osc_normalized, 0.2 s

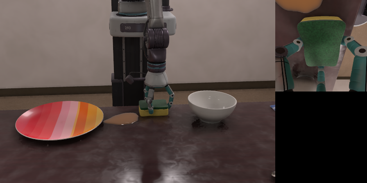R 461 56 24, 0 0 -100, -87 50 0, 65, tips 0 -37 124, 35 20 123, -34 20 123. Camera 1423 -60 464, -93 5 -37, 6 100 -1

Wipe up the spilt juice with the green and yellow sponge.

[0.000, 0.000, 0.000, 0.000, 0.000, 0.000, 0.97, 0.000, 0.131, -0.051, -0.162, -0.091, -0.076, 0.156, -0.091, -0.076]
